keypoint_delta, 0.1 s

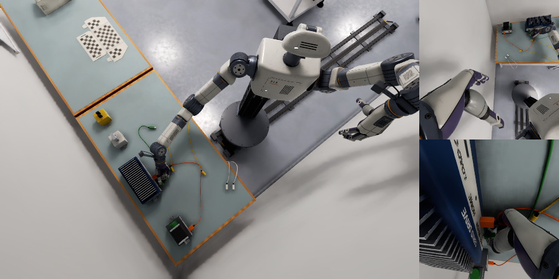R -224 1407 77, -1 14 -99, 12 98 14, 0, tips 7 40 122, 15 60 127, 7 45 63, -10 43 56, -22 42 51. L 518 728 263, 0 88 48, 31 -46 83, 96, tips 15 12 123, 21 -106 124, 4 -106 125, -13 -107 122, -28 -104 102. Base. Camera 1450, 5 97 24, 100 -5 0

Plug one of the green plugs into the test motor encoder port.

R497495493499500500499500500t512527487i508460480m500500500r499500500l500500500 L498501496499499501500500501 B500500500
